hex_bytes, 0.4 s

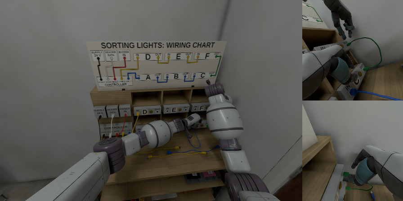R 481 425 687, 6 86 50, 100 -3 -6, 14, tips 21 34 153, 23 82 155, 9 54 93. L 374 585 684, 56 73 41, -61 69 -39, 11, tips 22 -36 153, 24 -80 155, 9 -55 93. Base. Head 0 29. Camera 695, 0 48 88, 100 0 0

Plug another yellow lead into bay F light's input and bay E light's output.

7F77FE7E4800800800E2C8008008008008008008008008007F88057FD800800800E8F800800800800800800800800800800800800800800
